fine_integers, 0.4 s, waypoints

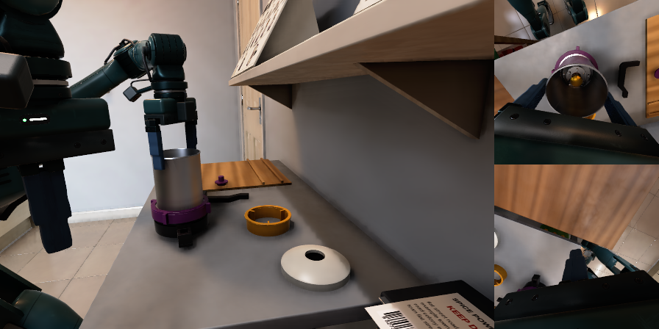R 330 -289 166, 0 0 -100, -82 -57 1, 0. L 411 44 161, 0 -1 -100, 54 84 -1, 100. Base. Camera 470 -549 286, 14 96 -25, 99 -16 -4
32995,-28901,16643,27771,-14577,-45,0,41150,4371,16126,-8820,-30152,100,10048,0,0,0

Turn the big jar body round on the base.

32942,-28899,16671,27774,-14578,-33,3,41111,4391,16692,-2328,-31341,71,9052,0,0,0
